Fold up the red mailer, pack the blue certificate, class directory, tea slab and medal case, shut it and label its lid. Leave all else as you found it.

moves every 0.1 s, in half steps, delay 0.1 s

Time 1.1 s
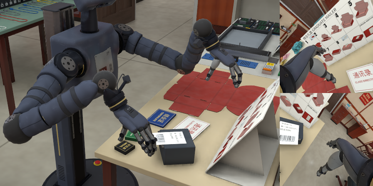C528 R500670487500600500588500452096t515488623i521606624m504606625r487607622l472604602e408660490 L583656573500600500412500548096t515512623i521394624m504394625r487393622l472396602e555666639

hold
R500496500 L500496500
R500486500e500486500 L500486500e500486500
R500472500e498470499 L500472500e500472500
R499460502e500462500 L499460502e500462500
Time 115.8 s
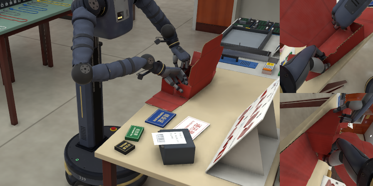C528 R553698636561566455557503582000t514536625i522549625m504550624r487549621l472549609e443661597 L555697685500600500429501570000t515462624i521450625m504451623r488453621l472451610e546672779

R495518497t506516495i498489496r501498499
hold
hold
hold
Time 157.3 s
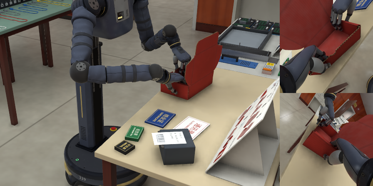C528 R546700634530594515560469574007t515546622i521567624m504568624r487569621l472574609e442657595 L555697682501600499437501577000t516462624i523449625m503451624r488455621l473451609e518687768

Ri500491498m500498499r501495499
Ri500492498r501495499 Lt500468484m500505497
R503496506504502497500
R505496507499502502500
R506496510488500510500r500496499 Lm501503499
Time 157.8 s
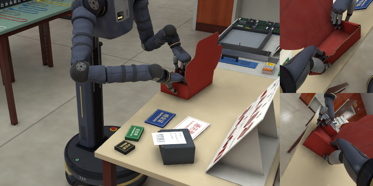C528 R546700634530594515560469574006t515546622i521566624m504568623r488568621l472573609e443657595 L555697682501600499437501577000t516462624i523449625m503452624r488455621l473451609e518687768

R507498513480500517500
R509498514479500518500t505524488i499491497m500497499r500495499l500497500
R509498514483500516500m500496499 Lm501505498
Rt505525488i500490497r500495499l500498500
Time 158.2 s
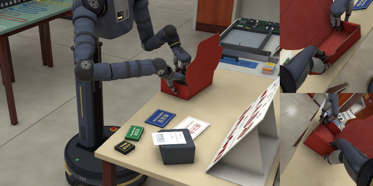C528 R547700634520598502562486577005t515547622i521565624m504567623r488567621l472570609e448655593 L556697682501600499437501577000t516462624i523449625m504451624r488455621l473451609e518687768

R504496509497500501500t506527487i500490497r500495499l500498500
Rt506527486 Lm500506497
Rm500496499
R503498508496500495500t505521490i500493498m500498500
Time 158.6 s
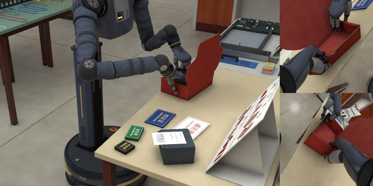C528 R547700634516599497563492577004t515547623i520565624m504567623r487566621l472568609e450654593 L556697682501600499437501577000t516462624i523449625m504452624r488455621l473451609e518687768

R502498510488502485500t504514494i500496499m500500501r501496499 Lm501504498
R502496510481504476500t503511496i500499500m500501501
R502496510478502473500t502510496i500501500m500502500r500497499l500501500
R502496510476502472500t501508497i500502501m500501500 Lm501505497
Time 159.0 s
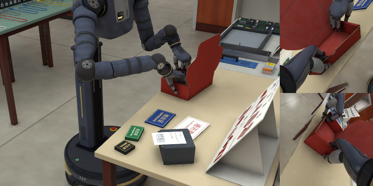C528 R547700634525596489563493577006t516546624i521565624m504567624r488567621l472568609e447655593 L556697682501600499437501577000t516462624i523449625m504452624r488455621l473451609e518687767

R503496508476502472500t501508497r500498499
R503496508477502470500t500510496i501500500m500501500r500499500
R503498508479502471500t500509497 Lm500506496
R503498508479502471500t500508497r500499500
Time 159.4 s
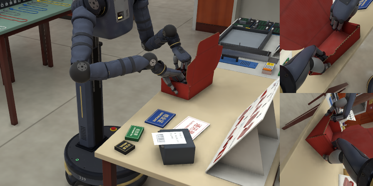C528 R547699635543586472563494577008t516545624i521567625m504568624r487567621l473569609e441658595 L556697682501600499437501577000t516462624i523449625m505452624r488455621l473451609e518687768

R503498506477502470500i499501500
R503498506477502470500
R503498506477502470500t500507497
R503502506482502475500
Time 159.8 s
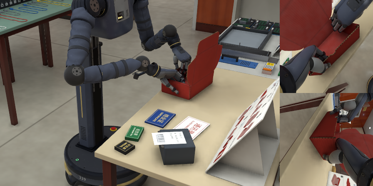C528 R548699635560567456563494577009t516545624i520568624m504569624r487568622l472569609e432666604 L556697682501600499437501577000t516462624i523449625m504452624r488455621l473451609e518687768

R503508504
R501516503
R504524502
R504528502
